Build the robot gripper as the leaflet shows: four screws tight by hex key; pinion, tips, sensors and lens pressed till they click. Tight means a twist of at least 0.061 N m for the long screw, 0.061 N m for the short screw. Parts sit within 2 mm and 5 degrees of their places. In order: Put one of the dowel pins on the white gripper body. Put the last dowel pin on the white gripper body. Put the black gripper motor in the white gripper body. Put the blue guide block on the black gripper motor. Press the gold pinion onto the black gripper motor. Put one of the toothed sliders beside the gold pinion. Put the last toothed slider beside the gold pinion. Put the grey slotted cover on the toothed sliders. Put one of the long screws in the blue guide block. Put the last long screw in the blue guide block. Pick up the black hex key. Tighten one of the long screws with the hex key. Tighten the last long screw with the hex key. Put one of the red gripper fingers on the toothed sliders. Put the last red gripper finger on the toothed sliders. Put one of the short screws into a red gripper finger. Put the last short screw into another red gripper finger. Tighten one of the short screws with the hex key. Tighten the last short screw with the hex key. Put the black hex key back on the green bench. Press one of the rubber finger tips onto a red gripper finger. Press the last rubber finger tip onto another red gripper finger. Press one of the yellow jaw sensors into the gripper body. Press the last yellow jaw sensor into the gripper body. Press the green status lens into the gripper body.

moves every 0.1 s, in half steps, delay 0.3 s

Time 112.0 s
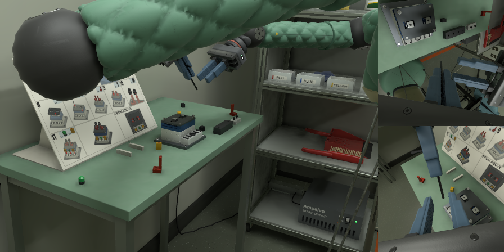C520 R513559528435558451439500579026e662528610 L501558518543583536564444553004e459524374

R543498599516494479500 L452494534478438516500
R546502609520492477500 L448504533472426517500
R548504610522492474500e518442516 L452520527469420514500
R548502610523492472500e509440514 L462534517467418511500
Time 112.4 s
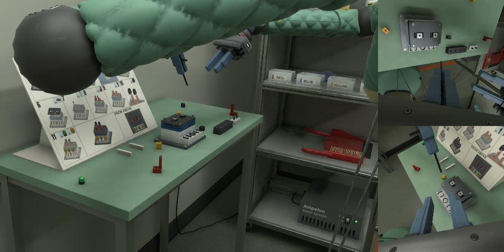C520 R521558547445571455437500578026e669517615 L492557524520591536542459581004e457524381

R549504611526492472500e506442512 L474546508466418505500
R549512609526492472500 L486550502467424501500
R548522610527492470500 L491550498472432497500
R549536609529490472500 L498550496476442495500
